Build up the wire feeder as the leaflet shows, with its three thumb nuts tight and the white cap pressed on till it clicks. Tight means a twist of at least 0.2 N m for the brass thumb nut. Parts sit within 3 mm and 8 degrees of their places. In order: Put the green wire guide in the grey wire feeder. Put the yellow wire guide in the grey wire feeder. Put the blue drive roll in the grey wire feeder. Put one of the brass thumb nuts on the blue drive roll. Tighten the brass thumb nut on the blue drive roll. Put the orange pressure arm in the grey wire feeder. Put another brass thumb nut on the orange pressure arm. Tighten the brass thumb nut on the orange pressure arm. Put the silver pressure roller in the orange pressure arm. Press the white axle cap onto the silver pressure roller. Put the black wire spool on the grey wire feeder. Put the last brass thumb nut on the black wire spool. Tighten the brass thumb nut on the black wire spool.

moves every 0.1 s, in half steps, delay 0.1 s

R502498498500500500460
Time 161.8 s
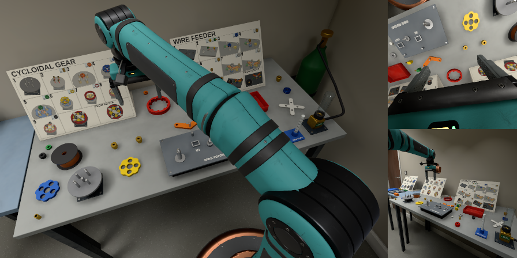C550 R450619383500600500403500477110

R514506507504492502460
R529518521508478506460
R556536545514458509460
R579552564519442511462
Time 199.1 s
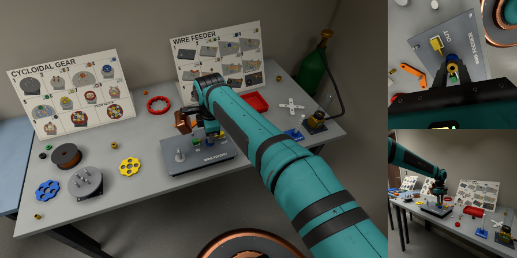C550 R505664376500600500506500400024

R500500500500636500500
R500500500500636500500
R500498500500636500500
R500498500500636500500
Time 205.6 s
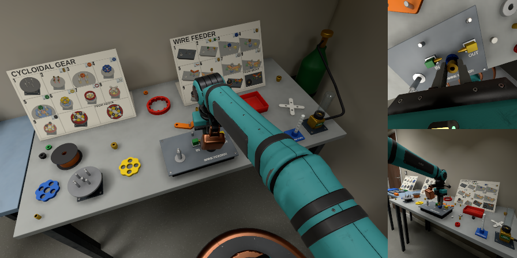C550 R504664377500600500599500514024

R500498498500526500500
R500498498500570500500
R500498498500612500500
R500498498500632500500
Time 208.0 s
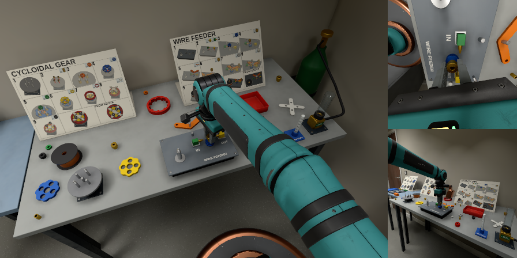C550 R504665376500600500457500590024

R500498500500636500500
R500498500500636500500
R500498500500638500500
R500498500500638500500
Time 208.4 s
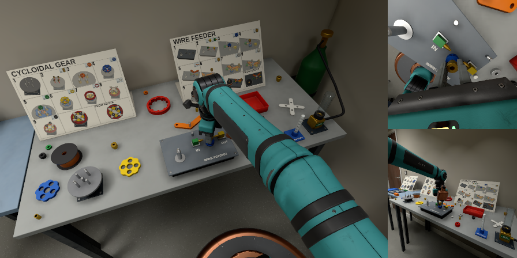C550 R504665376500600500538500593024

R500498500500612500500
R500498500500568500500
hold
hold
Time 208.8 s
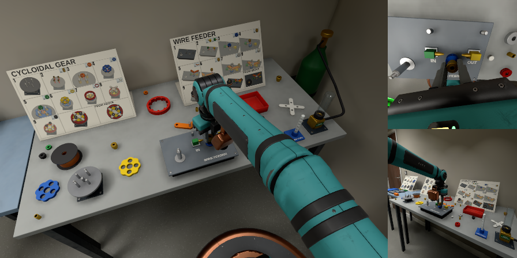C550 R504665377500600500584500554024

hold
R500498500500500500510
R500498500500500500508
hold
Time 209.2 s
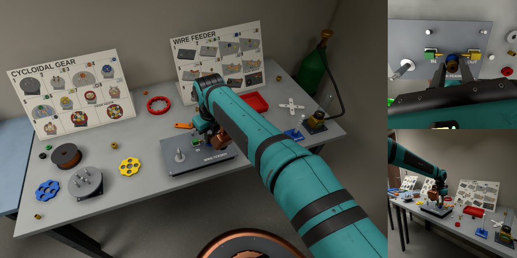C550 R504665377500600500585500553034

R500498498500498500500
R502498498500490500500
R500498498500452500500
R502498498500408500500
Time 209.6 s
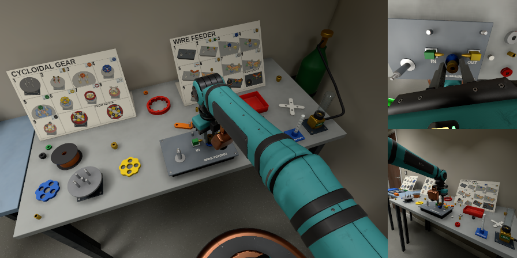C550 R504665377500600500583500556032

R500498498500376500500
R500498498500366500500
R500498498500364500500
R500498498500362500500
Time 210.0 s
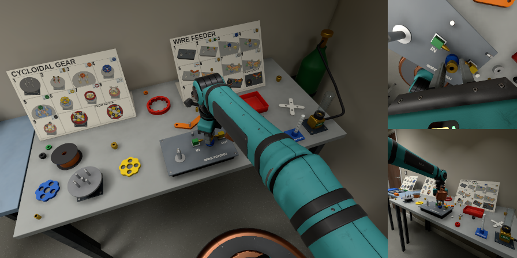C550 R504665377500600500526500597032

R502496498500362500500
R500496498500362500500
R500498498502364502500
R500498498502364502500
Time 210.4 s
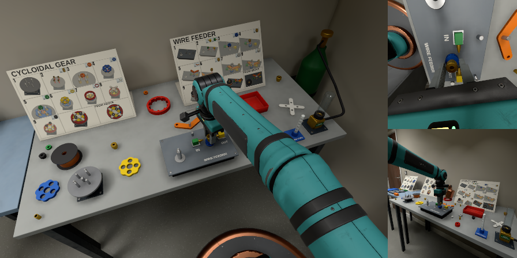C550 R504665377500600499445501584032

R502498498500364502500
R502498498500362500500
R500498498500362500500
R500498498502362500500
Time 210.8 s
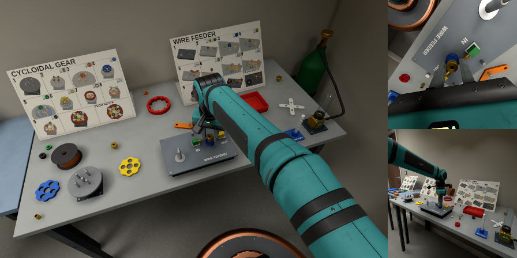C550 R504665377500600499401500515032

R500498498500364500500
R502498498500364500500
R500498500500364502500
R500498498500362502500
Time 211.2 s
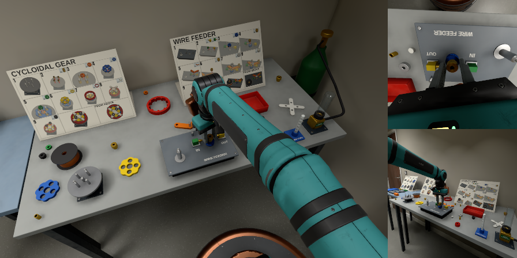C550 R504665377501600500422500437032

R500498498500362502500
R502498498500362500500
R502498500500364500500
R502498500500364500500
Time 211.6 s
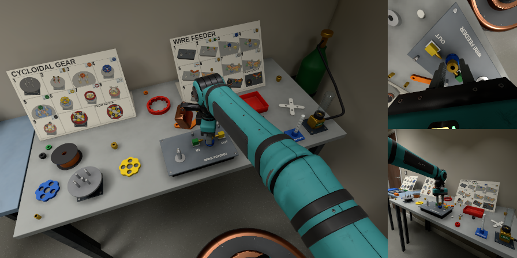C550 R504665377500600500495500400032

R500498498500364500500
R500498498500362500500
R500498498500362500500
R500498498500362500500
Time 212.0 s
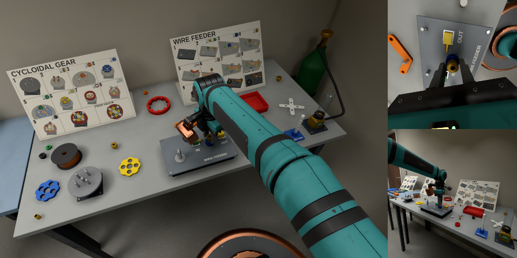C550 R504665377500600500571500429032

R500498498500364500500
R500498498500372500500
R500498498500410500500
R500498500500454498500
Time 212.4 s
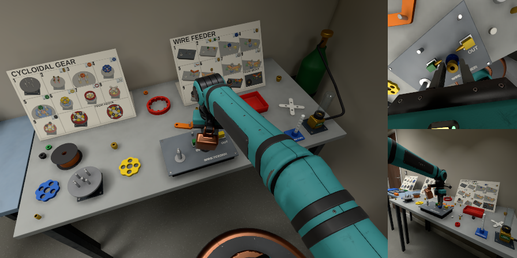C550 R504665377499600500600501503032

hold
hold
hold
R502498498500500500468
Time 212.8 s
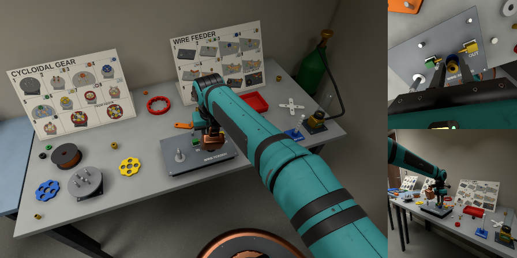C550 R504665377500600500599500514032

hold
hold
hold
R500498498500508500500
R500498498500548500500
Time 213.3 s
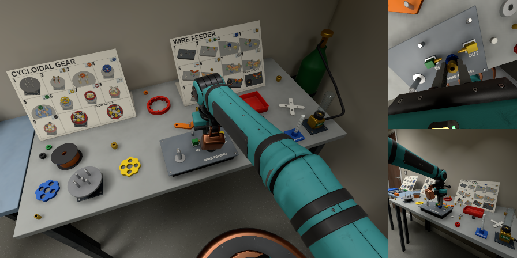C550 R504665377500600500599500514024

R500498498500592500500
R500498498500624500500
R500498498500634500500
R500498498500636500500
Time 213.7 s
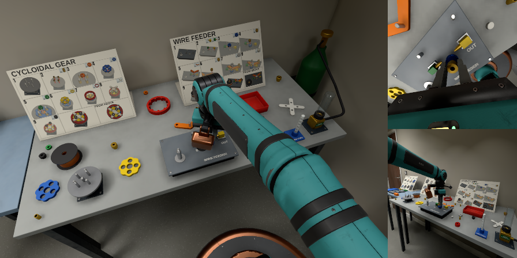C550 R505665377500600500596500471024

R498498498500638500500
R498498498500638500500
R498498498502638500500
R498498500502638500500
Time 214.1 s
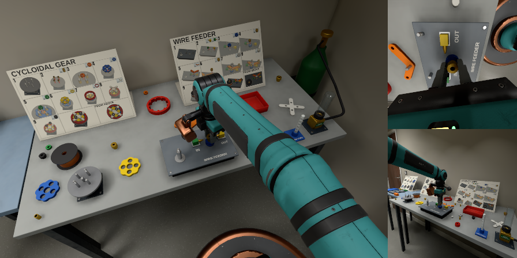C550 R505665377501600499543499410024

R498498500502636500500
R498498500502636500500
R498498502502636500500
R498498502502638500500
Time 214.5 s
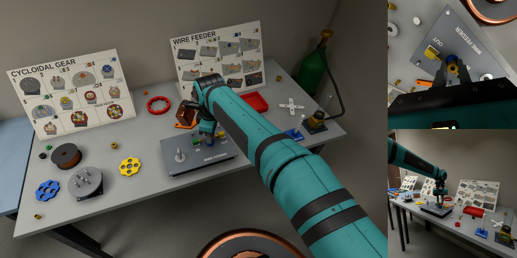C550 R505665376501600499462499408024

R498498502502638500500
R498498502502638500500
R500498502502636500500
R500498500502636500500
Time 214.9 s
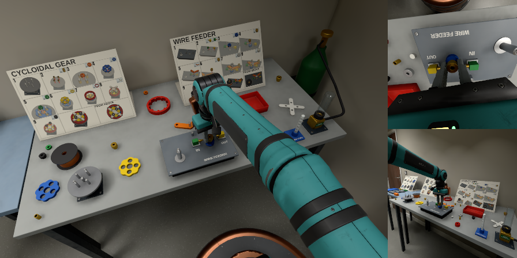C550 R505665376500600499406500467024

R500498500502638498500
R500498500502638498500
R500498500500638498500
R500498500500636498500
